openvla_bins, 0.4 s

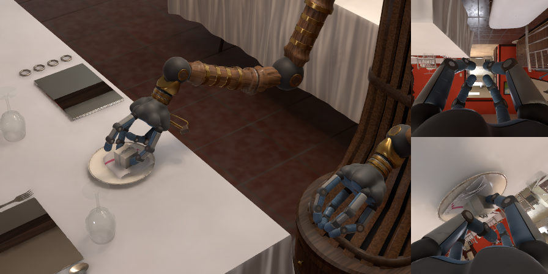R -228 47 2027, -51 85 9, -56 -25 -79, 30, tips 0 35 121, 33 0 184, 0 84 179, -34 0 184. L 298 213 1672, -68 72 -11, 72 69 10, 30, tips 0 25 179, 25 0 178, 0 -25 179, -25 0 178. Camera 2076, -1 -79 -61

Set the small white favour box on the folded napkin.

129 132 132 128 128 128 40 128 128 128 128 128 128 128 128 128 128 128 128 128 128 128 128 128 128 39 128 128 128 128 128 128 128 128 128 128 128 128
